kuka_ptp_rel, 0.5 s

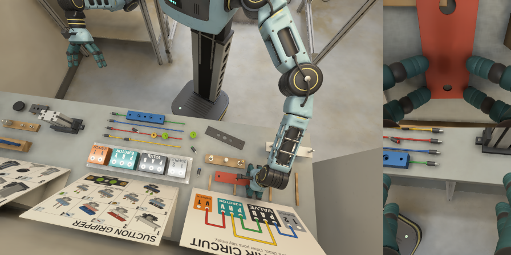R joints -12 35 22 131 59 -82 73, 446 -302 217, 58 34 -74, 50 -87 0, 112, tips 19 -66 131, 19 66 131, -19 66 131, -19 -66 131. L joints 51 61 -75 49 92 -60 8, 465 549 -3, 6 -3 -100, -92 -40 -4, 31, tips 19 24 109, 19 -24 109, -19 -24 109, -19 24 109. Torso joints 761. Base. Camera 616 373 803, -26 -22 -94, -55 84 -4

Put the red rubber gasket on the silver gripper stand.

R: PTP_REL {A1 -0.29, A2 -0.11, A3 0.34, A4 0.17, A5 0.15, A6 0.00, A7 -0.15}
L: PTP_REL {A1 0.51, A2 2.55, A3 0.12, A4 4.06, A5 -0.65, A6 -0.89, A7 1.95}
L: GRIP(15.9)
L: SET_thumb({thumb_x 0.0, thumb_y -2.9, thumb_z -1.7})
L: SET_index({index_x 0.0, index_y 4.2, index_z -2.1})
L: SET_middle({middle_x 0.0, middle_y 5.0, middle_z -2.1})
L: SET_ring({ring_x 0.0, ring_y -4.9, ring_z -2.0})
